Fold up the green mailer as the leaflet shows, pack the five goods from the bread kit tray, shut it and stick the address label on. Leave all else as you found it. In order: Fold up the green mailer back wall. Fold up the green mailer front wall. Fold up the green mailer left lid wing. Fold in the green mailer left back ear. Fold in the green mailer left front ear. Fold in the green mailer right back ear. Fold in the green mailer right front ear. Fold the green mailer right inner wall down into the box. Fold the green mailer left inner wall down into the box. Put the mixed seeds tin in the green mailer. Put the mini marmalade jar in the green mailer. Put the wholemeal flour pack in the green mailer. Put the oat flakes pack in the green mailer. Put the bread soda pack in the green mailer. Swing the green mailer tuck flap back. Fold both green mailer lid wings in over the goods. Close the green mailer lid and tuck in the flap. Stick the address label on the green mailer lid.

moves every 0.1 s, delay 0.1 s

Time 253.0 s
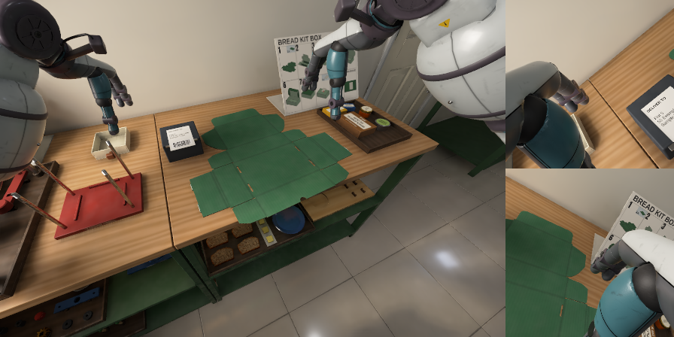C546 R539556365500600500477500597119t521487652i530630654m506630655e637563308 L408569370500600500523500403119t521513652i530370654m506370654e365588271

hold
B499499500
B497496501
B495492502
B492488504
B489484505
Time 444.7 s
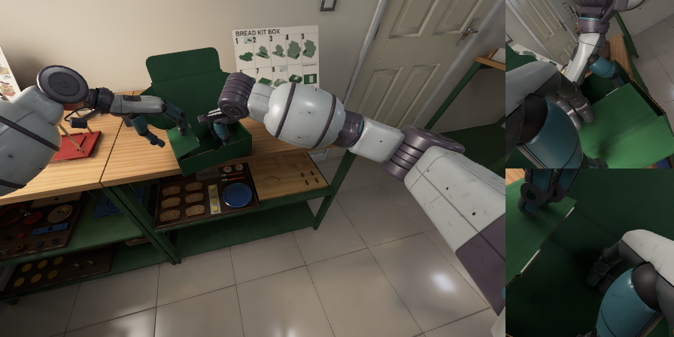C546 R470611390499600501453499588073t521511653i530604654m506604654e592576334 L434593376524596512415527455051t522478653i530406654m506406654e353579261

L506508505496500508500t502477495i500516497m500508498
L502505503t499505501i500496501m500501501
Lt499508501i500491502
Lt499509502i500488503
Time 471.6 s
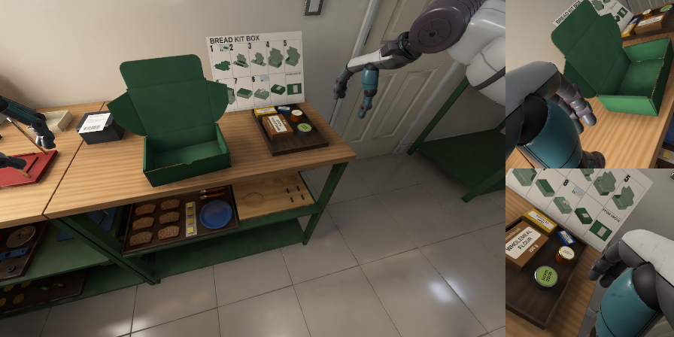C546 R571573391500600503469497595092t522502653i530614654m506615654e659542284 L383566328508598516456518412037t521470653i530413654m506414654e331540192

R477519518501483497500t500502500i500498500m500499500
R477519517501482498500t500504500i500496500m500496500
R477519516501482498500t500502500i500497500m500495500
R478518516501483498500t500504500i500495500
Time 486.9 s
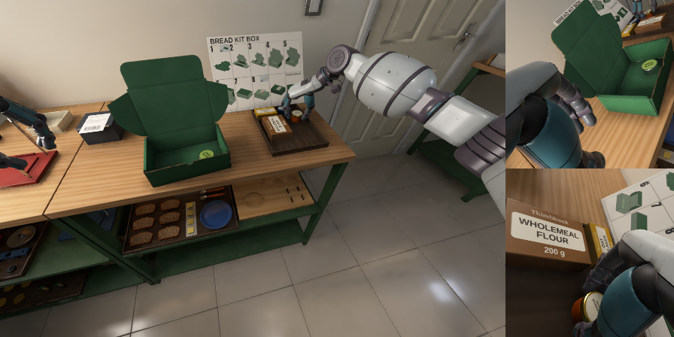C546 R544609432505599513406500534040t521527654i530585655m506589656e622562322 L383566328508598516456518412037t521470653i530413654m506414654e331540192

Rt500505499i499497499m500496499
Rt501511497i499493498m500492498
Rt501511498i500496499m500494499
Rt501511498i500495499
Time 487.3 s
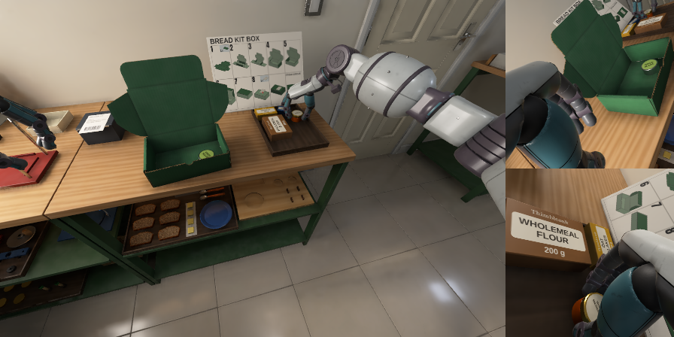C546 R544609432505599513406500534038t522527653i530583654m505588655e622562322 L383566328508598516456518412037t521470653i530413654m506414654e331540192

Rt500511498m501495499
hold
hold
R500499500
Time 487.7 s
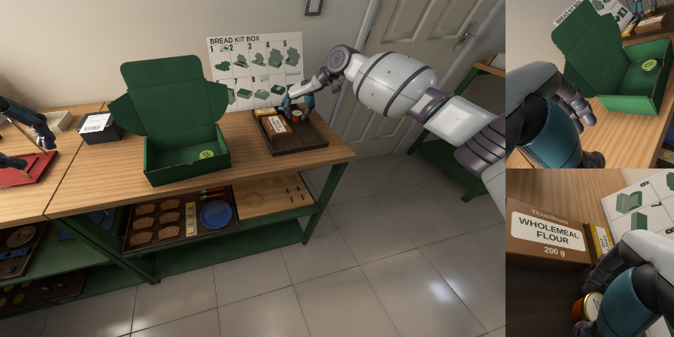C546 R544609432505599513406500534038t522528653i530583655m506588655e622562322 L383566328508598516456518412037t521470653i530413654m506414654e331540192

R500497499
R500491498
R500484497
R499477497
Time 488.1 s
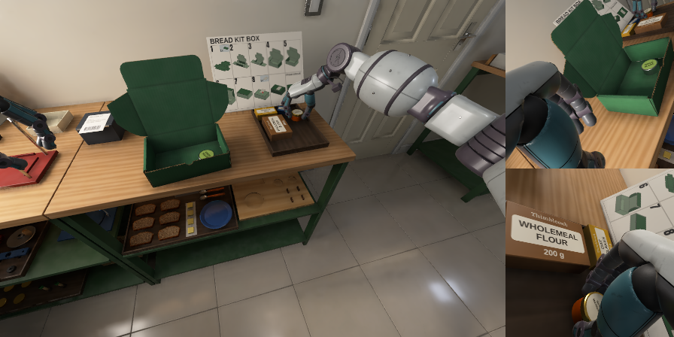C546 R544607432505599513406500534038t522528653i530583655m506588655e622562322 L383566328508598516456517412037t521470653i530413654m506414654e331540192

R497473495t499511498i500494498m500494498
R490473489500497500500t499513498i500493498m500493498e503488501
R483476483500495500500t500515497i500492498
R476480478499493500500t500516497m500492498
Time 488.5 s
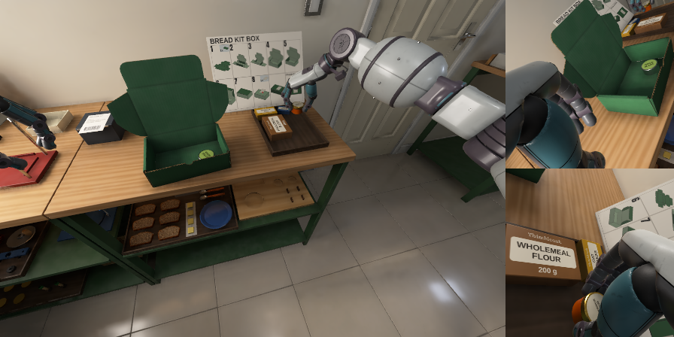C546 R541596427505599514405500531037t521528653i530583654m505588655e624557322 L383566328508598516456517412037t521470653i530413654m506414654e331540192

R472482475499492500500
R469485473499491500500
R468487471500491500500e498497502
R465488471500491501500
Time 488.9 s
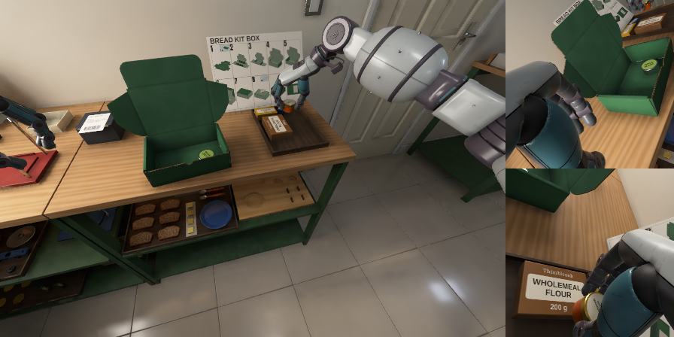C546 R529589417503599514402500520037t521529653i530583654m505588655e623556323 L383566328508598516456517412037t521470653i530413654m506414654e331540192

R462489471499490501500
R459493473499489500500e486500510
R457496475499488500500
R454498477500488500500
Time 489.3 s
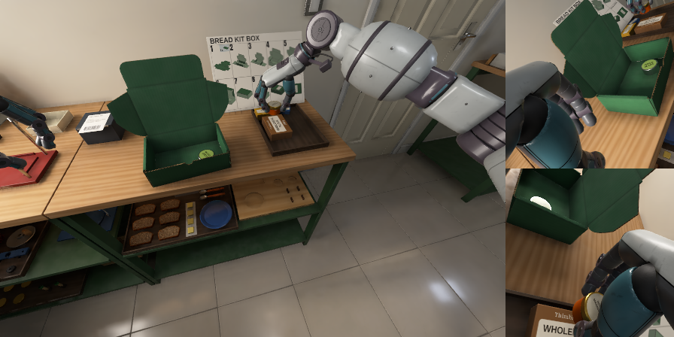C546 R513586406501599514400500505036t521529653i530583654m505588655e618555326 L383566328508598516456517412037t521470653i530413654m506414654e331540192

R452498477500487500500e474503515
R452499477500487500500
R454498477499487500500
R453500476499488501500e471503514
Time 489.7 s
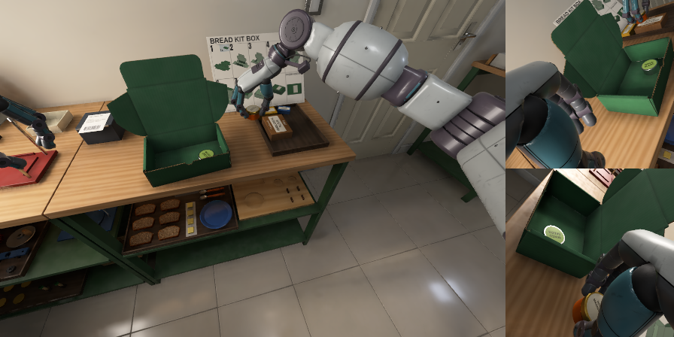C546 R494586397499599514401501487036t521529653i530583654m505588655e607557332 L383566328508598516456517412037t521470653i530413654m506414654e331540192

R452500477500488501500
R453501480500489500500
R455501483500491500500e466502514
R456501486499493500500
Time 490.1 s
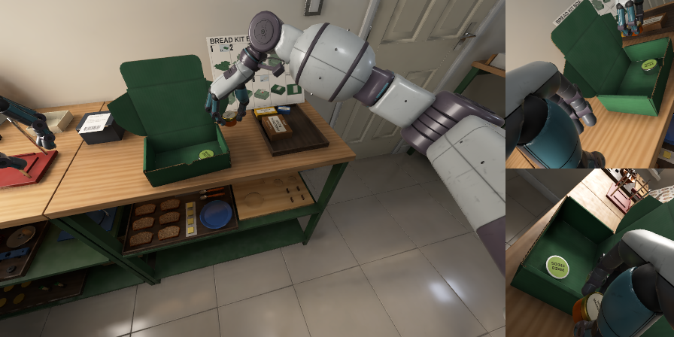C546 R475586389497599514404500473036t521529653i530583654m505588655e594558338 L383566328508598516456517412037t521470653i530413654m506414654e331540192

R457501488500495501500
R458503491500495501500e467500509
R462509494
R470516499500498500500
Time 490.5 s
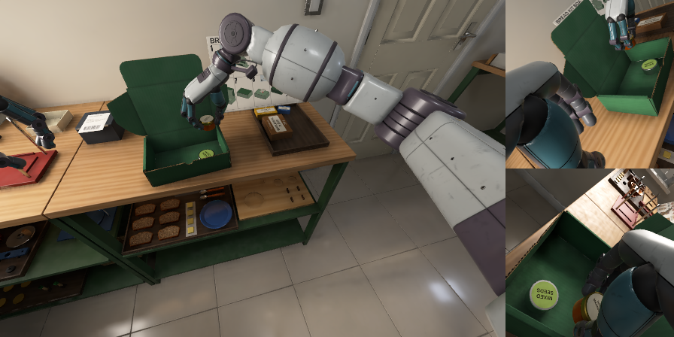C546 R458587385495599513406500466036t521529653i530583654m505588655e581558342 L383566328508598516456517412037t521470653i530413654m506414654e331540192

R479524502
R489527504
R495529503
R499530503m501491497
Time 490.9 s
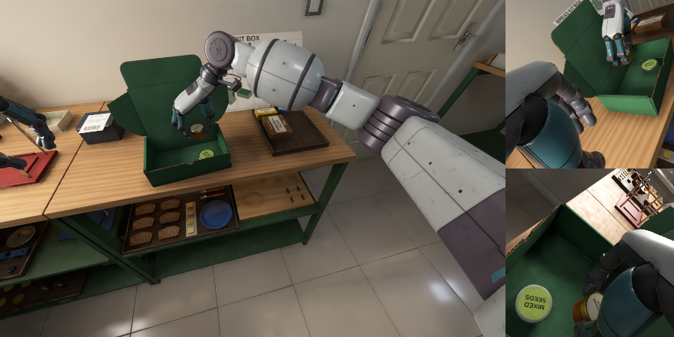C546 R452598386495599513406500466036t521529653i530583654m505588655e576564342 L383566328508598516456517412037t521470653i530413654m506414654e331540192

R499530501e501512497
R499525500
R500519499
R500510499
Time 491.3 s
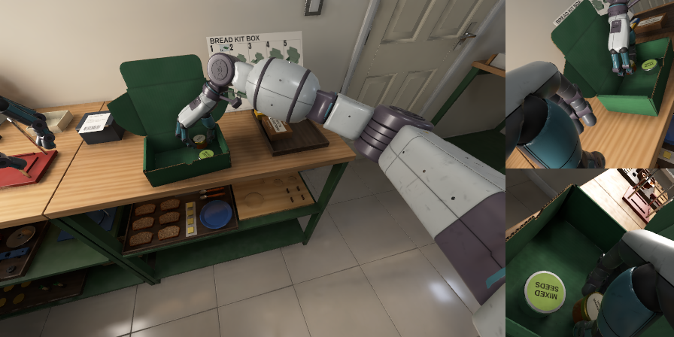C546 R452608386495599513406500466036t521529653i531583654m505588655e576568341 L383566328508598516456518412037t521470653i530413654m506414654e331540192

R501504499
hold
R500500500
R500500500500499500500
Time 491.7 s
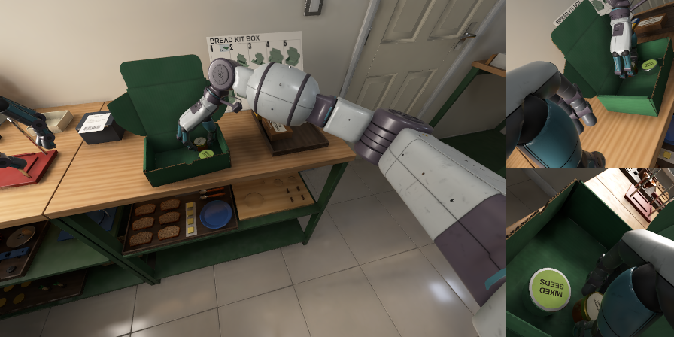C546 R452609386495599513406500466036t521529653i531583654m505588655e576569341 L383566328508598516456518412037t521470653i530413654m506414654e331540192

hold
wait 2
R500500500
R499502500
hold
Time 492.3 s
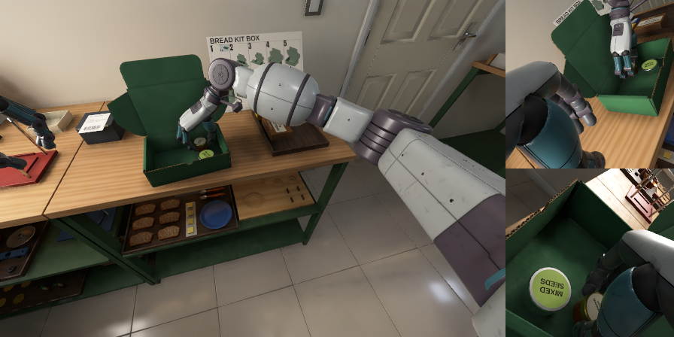C546 R452610386495599513406500465036t521529653i530583654m505588655e576569341 L383566328508598516456518412037t521470653i530413654m506414654e331540192

R500503500
R500503500
R500500500
hold
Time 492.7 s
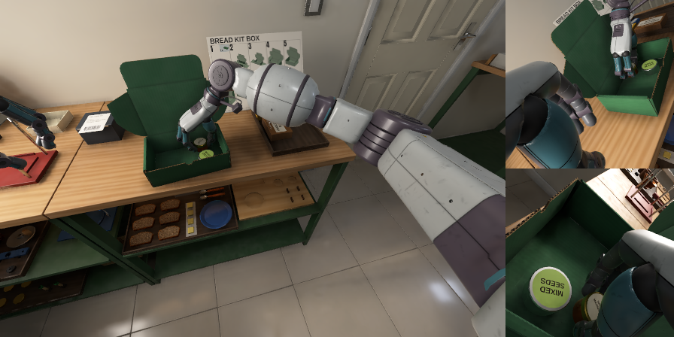C546 R452610386495599513406500465036t521528653i530582654m505588655e576569341 L383566328508598516456518412037t521470653i530413654m506414654e331540192

hold
hold
hold
hold
Rt499514497i499494499
